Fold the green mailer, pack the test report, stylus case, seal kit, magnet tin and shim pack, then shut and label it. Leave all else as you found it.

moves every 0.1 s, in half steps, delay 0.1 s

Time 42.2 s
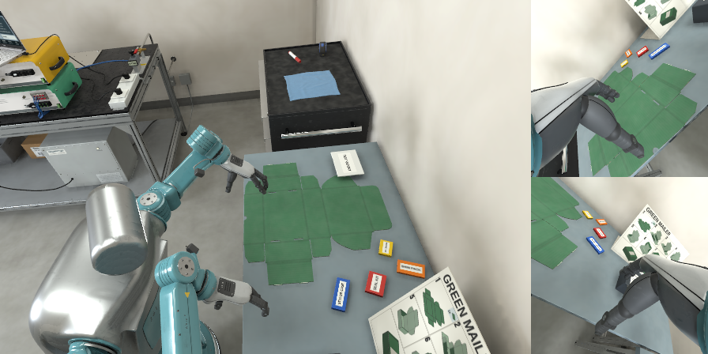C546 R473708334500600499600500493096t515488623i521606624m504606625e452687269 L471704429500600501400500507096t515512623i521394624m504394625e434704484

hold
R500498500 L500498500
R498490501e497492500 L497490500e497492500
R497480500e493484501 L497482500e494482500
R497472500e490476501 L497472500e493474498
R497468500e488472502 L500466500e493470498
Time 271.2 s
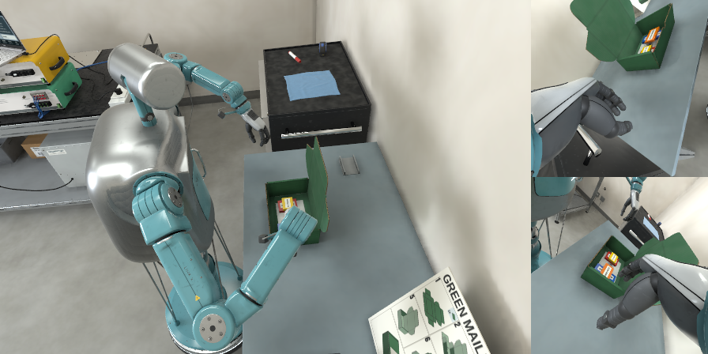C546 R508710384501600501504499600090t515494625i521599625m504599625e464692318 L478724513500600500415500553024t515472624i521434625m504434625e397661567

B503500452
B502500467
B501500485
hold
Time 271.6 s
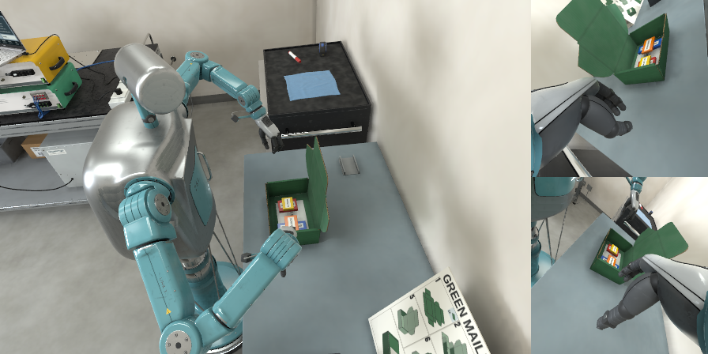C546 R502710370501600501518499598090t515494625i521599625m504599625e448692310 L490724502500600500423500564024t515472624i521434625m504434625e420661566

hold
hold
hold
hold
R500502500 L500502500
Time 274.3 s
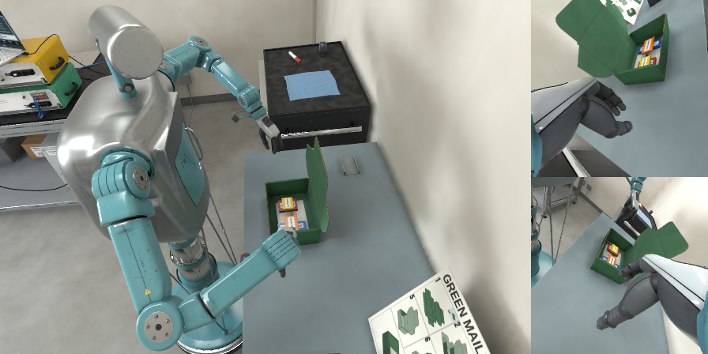C546 R502710371501600500517499599090t515494625i521599625m504599625e440676314 L490724503500600500423500563024t515472624i521434625m504434625e424646563

R504436533520562512500t500511500i501488500m500488500 L537482495485480458500t500516500i500485500m500485500
R504440533520558512500t500510500i501489500m500488500 L536482493486480459500t500518500i500483500m500483500e468542496
R507444533518556511500t500510500i500488500m500488500 L536484493486480459500t500518500i500483500m500483500
R510448536518554511500t500510500i500495500m500495500 L537484495487480456500t500518500i500483500m500483500
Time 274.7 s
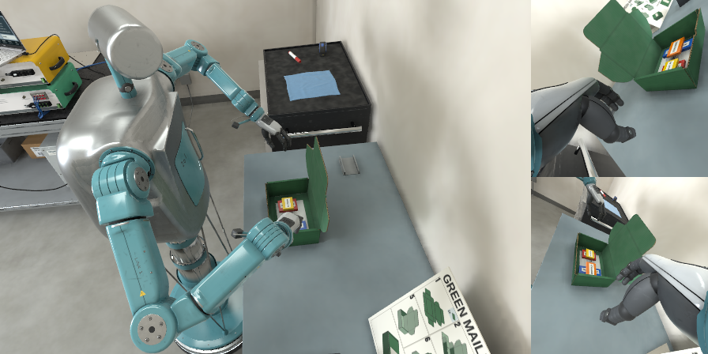C546 R503697378496599516559489580062t515507625i521584625m504584625e438677313 L499720501531595492419531549061t515491624i521415625m504415626e416654562

R511448541519552510500t500509500i500495500m500495500 L541482496485478455500t500517499i500484499m500483500
R512452542516550510500t500503500i500496500e525522529 L540480495485478455500t500512499i500488499m500487500
R513454544515546508500t500498500i500499500m500499500 L543480495485478455500
R515456545515542508500t500500499i500499500m500499500 L544484496487476454500e451620421
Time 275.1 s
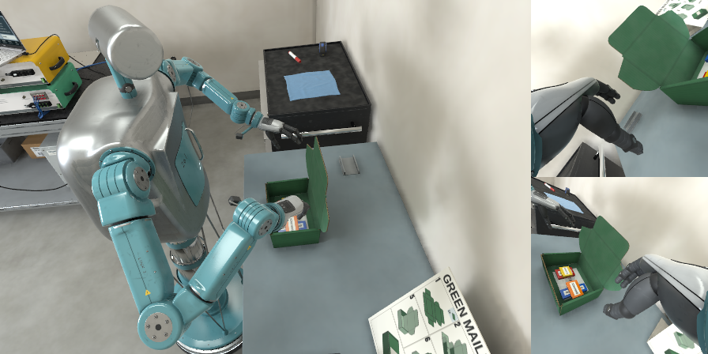C546 R505686387497596529585487551047t515516625i521577626m504578625e443680319 L509715500560579490427560533096t515510623i521395624m504395626e408672555

R515458548514538507500t501512498i500492499m500496499 L541486496487476454500t500501500e460618403
R516462550511534507500t500503500i500499500m500499500 L540486495485476455500t500501500e476602397
R517468551511530507500 L529490494490484467500e493566424
R517472551510526505500 L513496494e500528466
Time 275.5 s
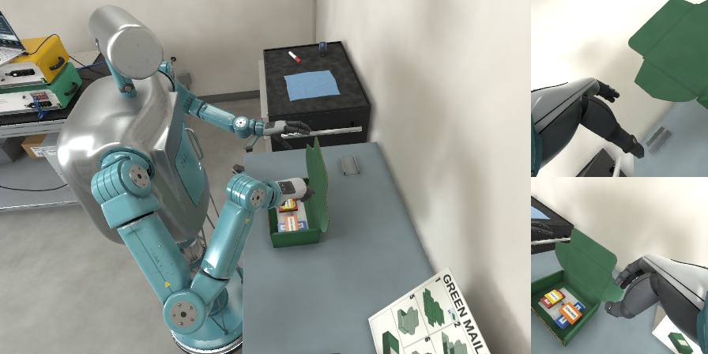C546 R508679396501593537595488528038t516521624i521572625m504575625e451683326 L518712499581558494444581516096t515512623i521394624m504394626e402690540

R518476553507520505500 Le502506493
R520478554505516503500
R523484552504510502500
R527490550501506502500
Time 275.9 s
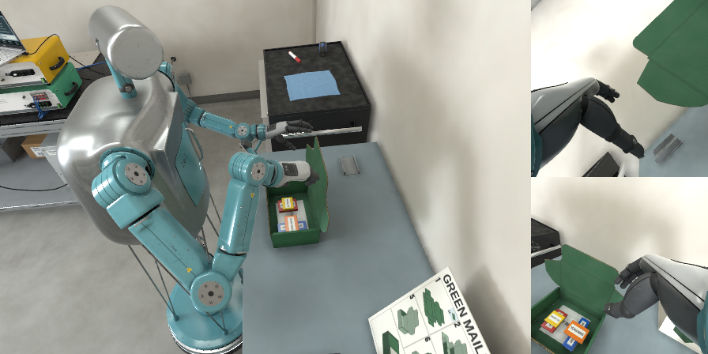C546 R512673408504591542599490512043t515518625i521576625m504577625e462683338 L519711499585552495449585513096t515512623i521394624m504394626e402693535

R541492552
R557492554
R568494552
R573496548
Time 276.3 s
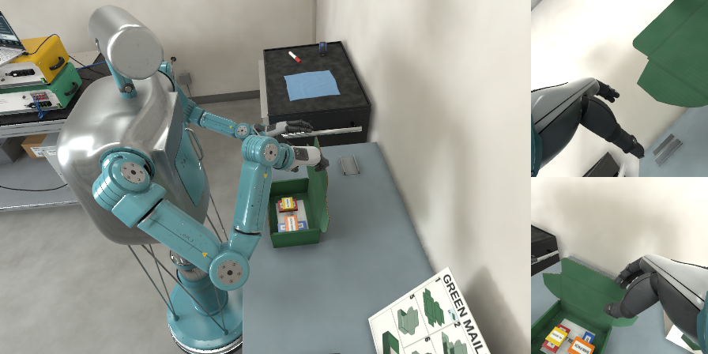C546 R521671419504591542599492509044t515518625i521576625m504577625e471680349 L519711499585552495449585513096t515512623i521394624m504394626e402693535

R557496536
R532496520
R514498507
hold
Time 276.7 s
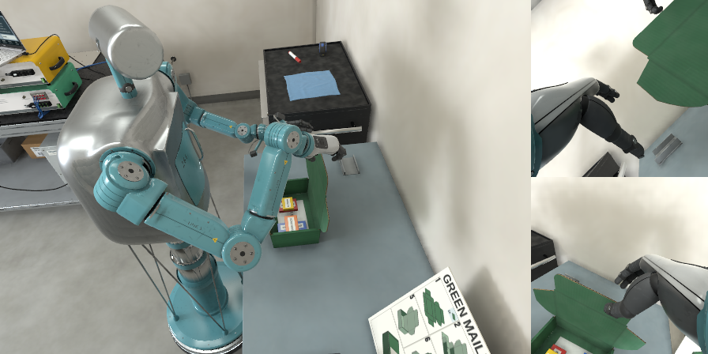C546 R532670427504591542599492509044t515518625i521576625m504577625e476677357 L519711499585552495449585513096t515512623i521394624m504394626e402693535

hold
R503526500t500501500i500499500m500499500
R506550500t500503500i500498500 L500500500500498500500
R503556500t501507499i500495499m500498499
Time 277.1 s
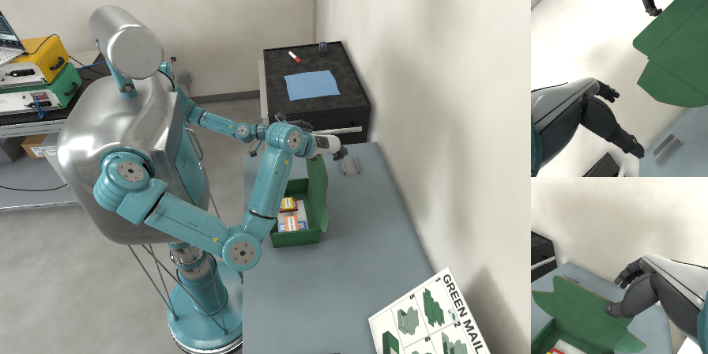C546 R533672427504590542599491509043t515518625i521576625m504576625e476677357 L519711499585552495449585513096t515512623i521394624m504394626e402693536

R499544498t500502500i500499500m500499500
R497528500t500498500m500499500
R497514500
Rt500498500
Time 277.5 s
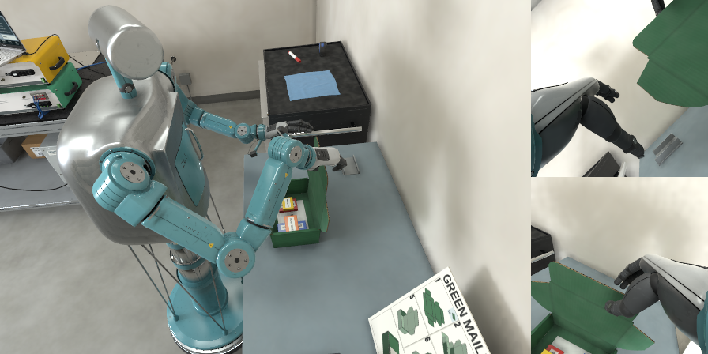C546 R533682427504590542599491509039t515520624i521574625m504575625e471682356 L519711499585552496449585513096t515512623i521394624m504394626e402693535

hold
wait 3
R501498502
hold
hold
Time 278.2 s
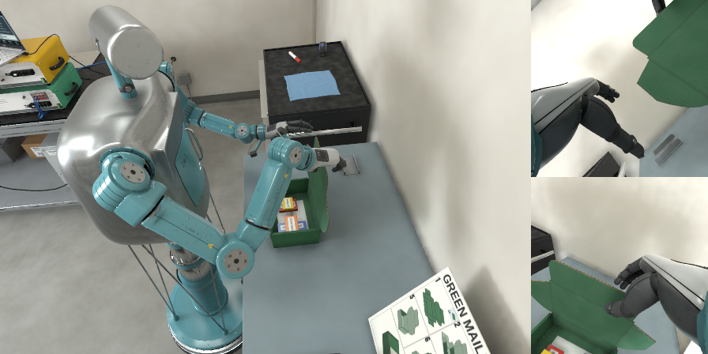C546 R533682427504590542599491509040t515519624i521574625m504575625e471682356 L519711498585552496449585513096t515512623i521394624m504394626e402693535

hold
Rt500505500i500495500m500495500
hold
Rt500505500i500495500m500495500
Rt500504500i500495500m500495500
Rt500504500i500495500m500495500
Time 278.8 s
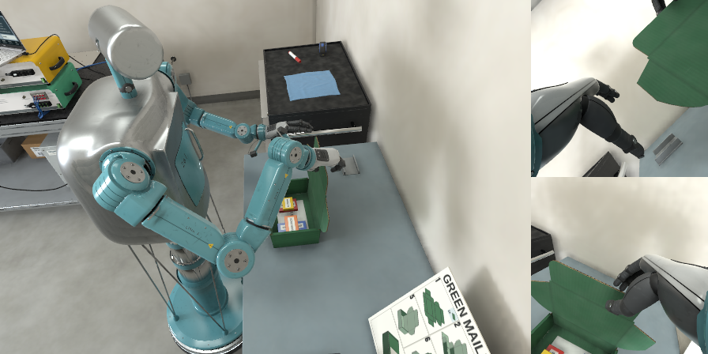C546 R533682427504590542599491509031t515524624i521569625m504570625e471682356 L519711498585552496449585513096t515512623i521394624m504394626e402693535

Rt500504500i500494500m500495500
Rt500504500i500494500m500495500
Rt500504500i500494500m500495500
Rt500504500i500494500m500495500
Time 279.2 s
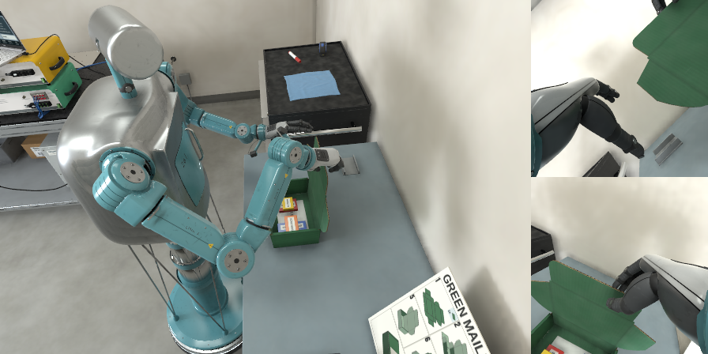C546 R533682427504590542599491509020t516528624i521562626m504563625e471682356 L519711498585552496449585513096t515512623i521394624m504394626e402693535

Rt500504500i500494500m500495500
Rt499505500i500494500m500495500
Rt499505500i500494500m500495500
Rt500505500m500495500
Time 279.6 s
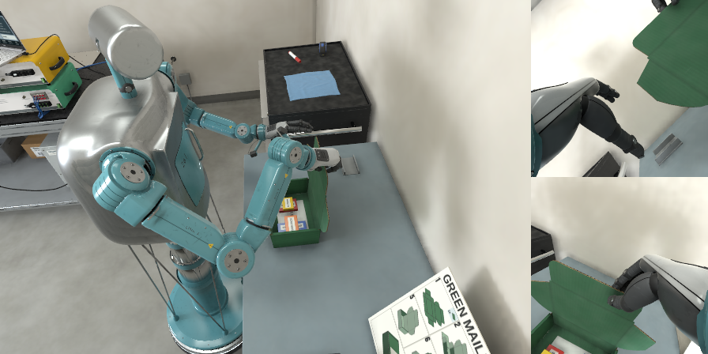C546 R533682427504590542599491509006t515534624i521554626m504556625e471682356 L519711498585552496449585513096t515512623i521394624m504394626e402693535

Rt500505500m500495500
Rt500503499i499495498m500500499
Rt501509496i499490496m500499498
Rt502516494i499487495m500497498
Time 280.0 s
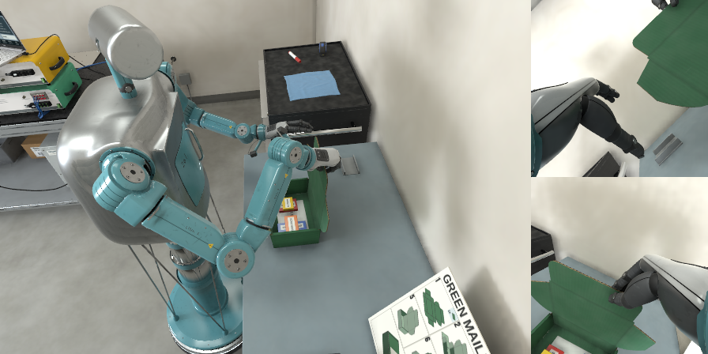C546 R533682427504590542599491509000t515537625i521552626m504552625e471682356 L519711498585552496449585513096t515512623i521394624m504394626e402693535

Rt502518493i499486494m500496498
hold
R475502498501500486500
R428504493503500463500t500518493
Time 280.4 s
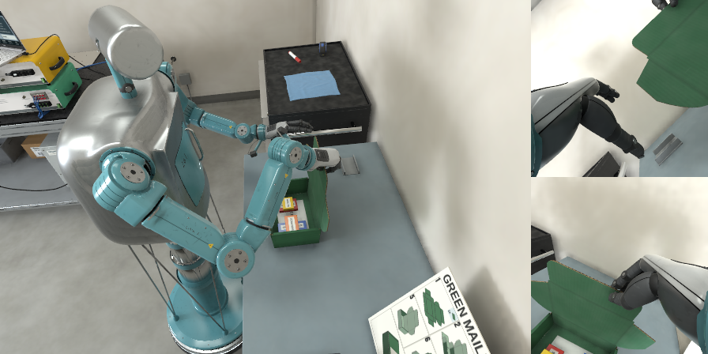C546 R533682427505590542599490509000t516538624i525550626m504551624e471682356 L519711499585552496449585513096t515512623i521394624m504394626e402693535

R409506488504500449500
R424510491506500448500
R451516495504500449500
R467526499504498452500
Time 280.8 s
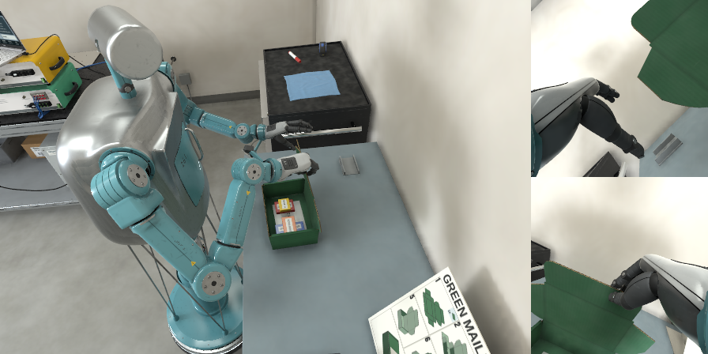C546 R519683425536582545590456507000t517538624i525551626m504551624e455693347 L519711498585552496449585513096t515512623i521394624m504394626e402693535

R475538498504498452500i494485494m500496499e403530472
R479550500504500455500e397530487
R486562502502500459500
R493568501502500462500
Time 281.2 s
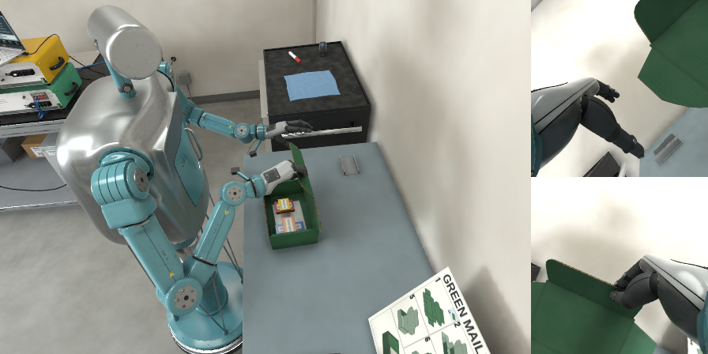C546 R514687425562562548569428505000t516541623i520553626m504554625e436699342 L519711499585552496449585513096t515512623i521394624m504394626e402693535

R494560502499500472500
R496540501t502516494i501486495
hold
Rt504518493i500489495m501492496
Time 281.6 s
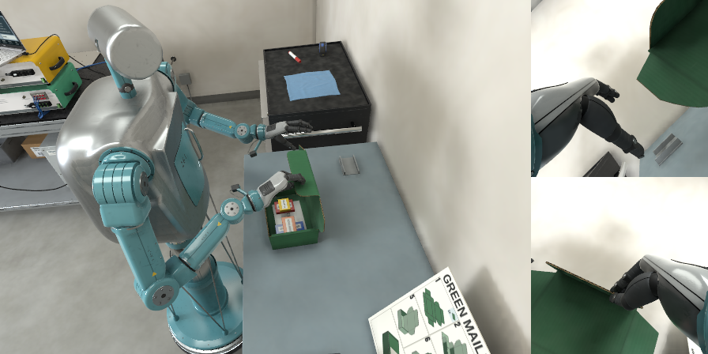C546 R513694425572550548555417505000t514537624i522550625m504556626e418705348 L519711498585552496449585513096t515512623i521394624m504394626e402693535

R504514502
hold
hold
R507498502498500510500t502509497i498494498m500495498 L505512490
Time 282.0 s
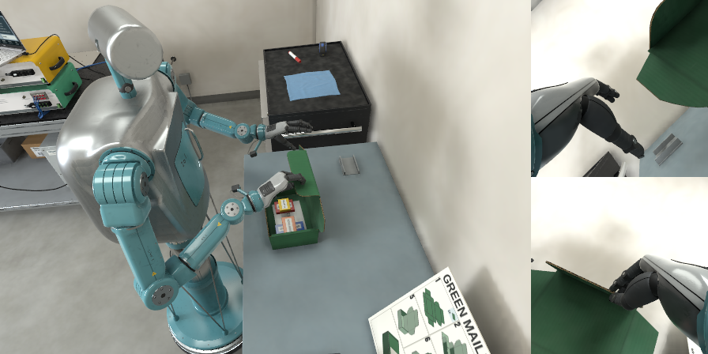C546 R513694425572550548555417504001t515538624i523551626m504556625e417705349 L519711498585552496449585513096t515512623i521394624m504394626e402693535

R510486502499500514500t500499500i500499500m500499500 L509524482
R510482502499498511500i501500500m500501500 L513528478
R508480501t500498500i500501499m500503500 L512528480
R505484488t500498500i500503500m500503500 L510526478
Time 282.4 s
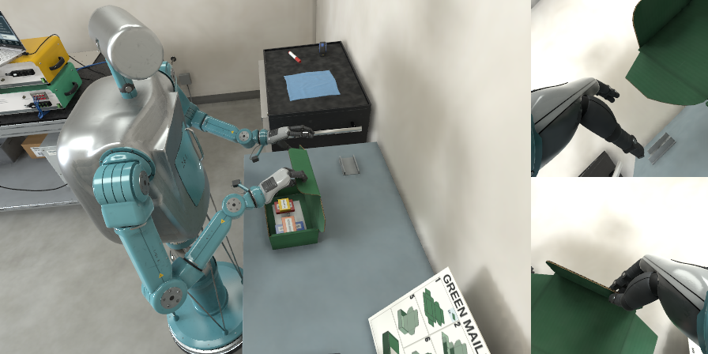C546 R514691425568555548560420505003t515537624i524552626m504556625e424703345 L521716495585552496449585513096t515512623i521394624m504394626e404695532

R504488471498500501500t500497500m500504500 L510524478
R501492439t500491500i500512499m500508500e495474441 L507514486
R497496413t500487500i498515498m500512500e478462422
R498502396t500483500i498523497m500515500e463454416
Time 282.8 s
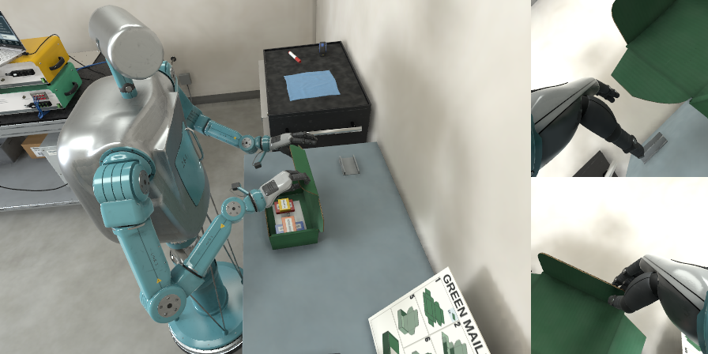C546 R515689416568556548561421506017t515530624i524561626m504564625e426700338 L523720491585552496449585513096t515512623i521394624m504394626e407697529

R503510395t500482500i498527496m500517500e453454430
R508520407497502497500t500482500i497523498m500517500e452468456
R516536423493506495500t500482500i499514501m500517500e456492488
R528564434482510489500t501482500i500509503m500517500e453526537
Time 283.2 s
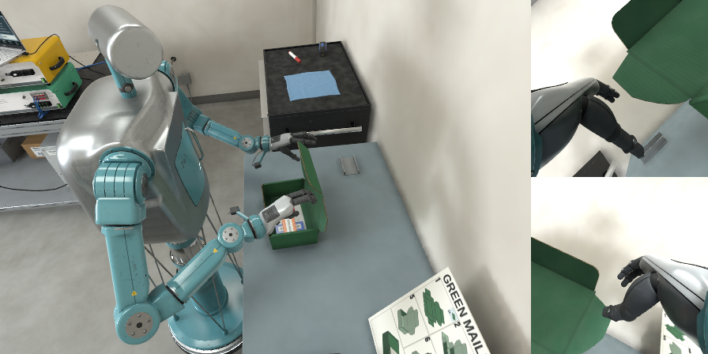C546 R516691396569555547560420506065t515509624i521592623m504585626e417691323 L523720491585552496449585513096t515512623i521394624m504394626e407697529

R539592444473514484500t501484500i501510502m500517500
R544608452469518482500t500488499i500509500m500513500
R541608462469518482500i500506499
R536584477476512487500
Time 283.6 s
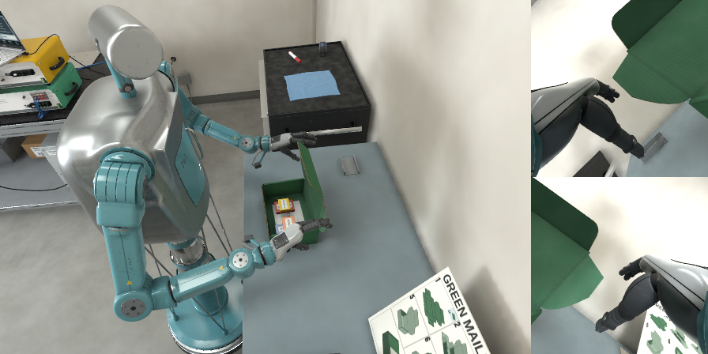C546 R524710383579554529551416516096t515489623i521605625m504605626e407701340 L523720491585552496449585513096t515512623i521394624m504394626e407697529

R529554494484508493500t500499500
R527524516492504496500
R521506537
R513498534
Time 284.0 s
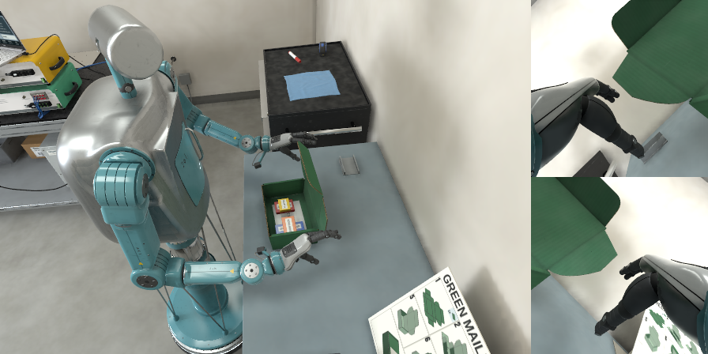C546 R531720383583552520547415523096t515487623i521606624m504606626e409707363 L523720491585552496449585513096t515512623i521394624m504394626e407697529

hold
R501500502
hold
R500500503 L497500497
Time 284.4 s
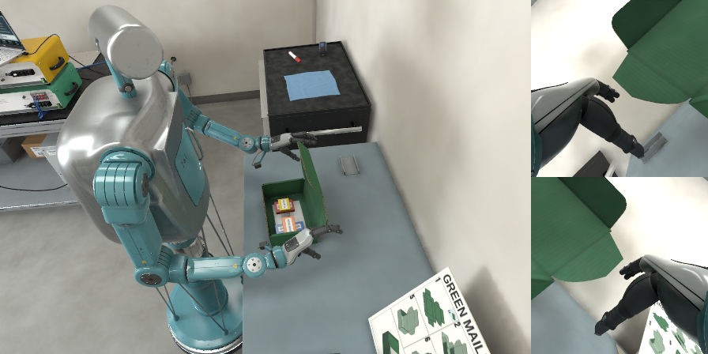C546 R532720386583552520547415523096t515488623i521606624m504606626e411707365 L523720491585552496449585513096t515512623i521394624m504394626e407697529

R493500514500496500500 L479502484500496500500
R485502526500492500500 L456502469500492500500
R476500521 L454500474
R467498510 L467500486
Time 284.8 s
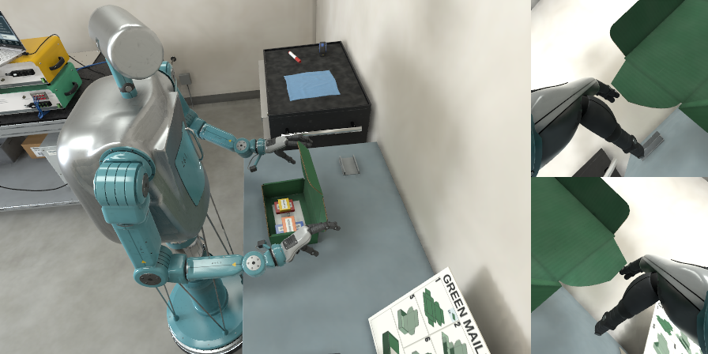C546 R530720390583552522547415524096t515488623i521606624m504606626e410707365 L517720488585552499448585511096t515512623i521394624m504394626e403699526

R458498507 L468502488
R450500509 L456502479
R442502515 L447504466500500500500
R440504525i503500500 L447506459i502499500
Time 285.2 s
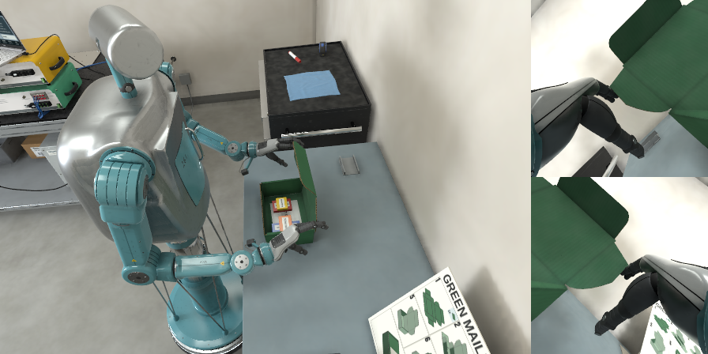C546 R519720391582552522547415524096t515488623i518606624m504606626e399706368 L507720483585552499448585510096t515512623i519394624m504394626e395698525

R446504535e450488521 L454506452
R454502542i504500500e458488512 L463504447i503500500
R465500545i504501500e469490510 L476500447i503502501
R475498545e482492513 L488500452
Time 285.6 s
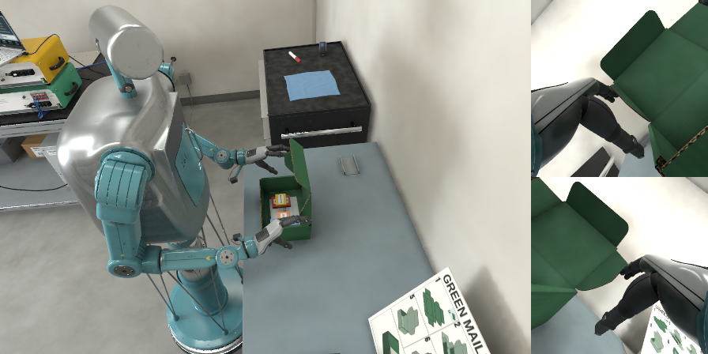C546 R509721399582552523547415524096t515488623i521606624m504606626e390703371 L499721473585552500448585510096t515512623i520395624m504394626e389700520

R488498532e492496509 L495500470
Re498500504
Ri501499501 L500500494t502500500
hold
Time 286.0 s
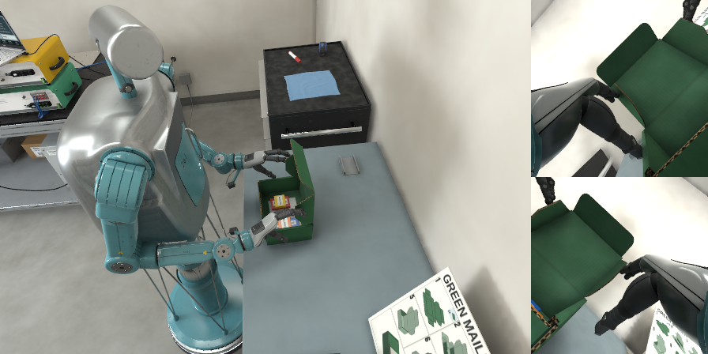C546 R507720403583552523547415524096t515488623i522607624m504606626e389703373 L499720470585552500448585510096t514512623i521395625m504394626e389701517

Li502499499
Ri501499500 Lt502500500
Li501498499
hold
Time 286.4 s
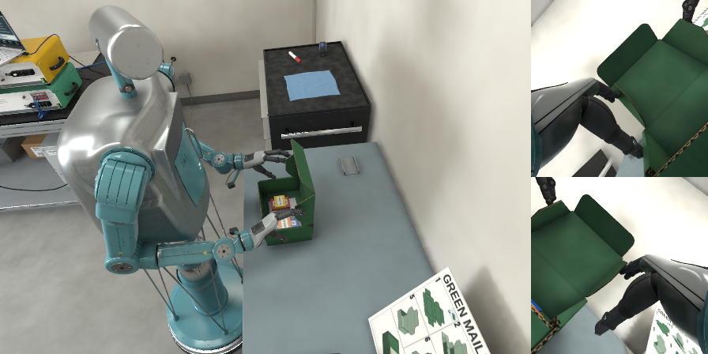C546 R507720403583552523547415524096t515488623i522605624m504606626e389703373 L499720470585552500448585510096t515512623i522397625m504394626e389701517

Ri500501500 Li501495498
hold
Li501494498
Ri500498500 Lt502499500
Li501494498
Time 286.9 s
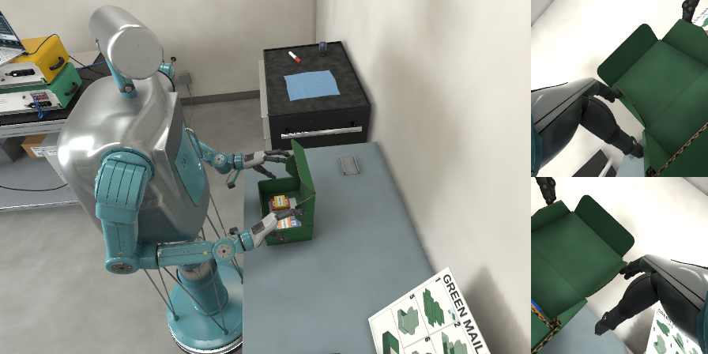C546 R507720403583552523547415524096t515488623i522606624m504606626e389703373 L499720470585552500448585510096t515512623i521396625m504394626e389701517

Ri500497500
Ri500497501
Ri500496501
Ri501495502 Li500499500
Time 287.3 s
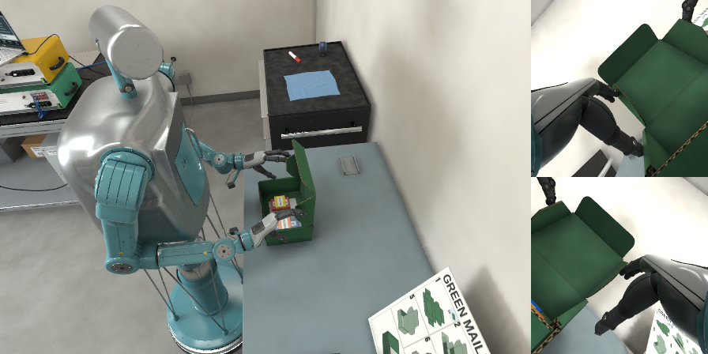C546 R507720403583552523547415524096t515488623i521603624m504606626e389703373 L499721469585552499448585510096t516511623i522392623m504394626e389701517

Ri501495502 Lt501499499
Ri501495502 Lt501498500i501500500
Ri501495501 Lt502497500i501501500
Lt501497501
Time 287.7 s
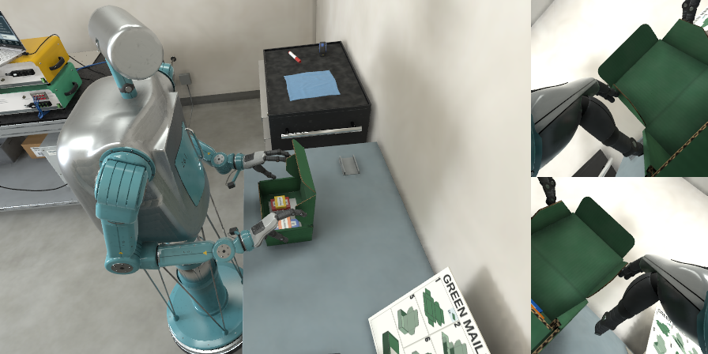C546 R507720403583552523547415524096t515488623i521598626m504606626e389703373 L499720469585552499448585510096t516510622i521392623m504394626e389701517

Ri500499500 Lt504498501i501501501
Lt501499500i501501501
Lt500501500i501502501
Lt499500500
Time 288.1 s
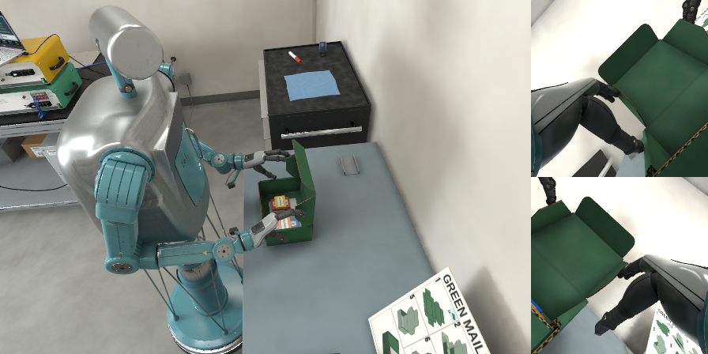C546 R507720403582552523547415524096t515488623i521595627m504606626e389703373 L499720469585552499448585510096t518507623i521393624m504394626e389701517

Ri501501500
Re502500490 Lt499500500i501501500
Re505502475 Lt498504500
Ri501501500e507502465
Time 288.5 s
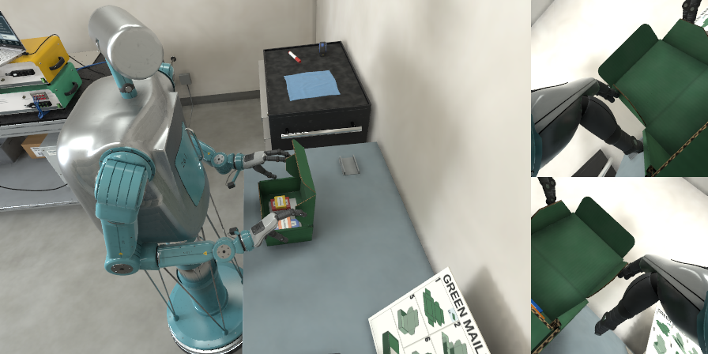C546 R507720403583552523547415524096t515488623i521596627m504606626e389703372 L499720469585552499448585510096t517508623i521394624m504394626e389701517

Re507502465 Lt499503499
Ri500501499e508500469 Li502501500
Ri500501499e508500472 Lt500501500i502503501
Ri500502499 Li501504501
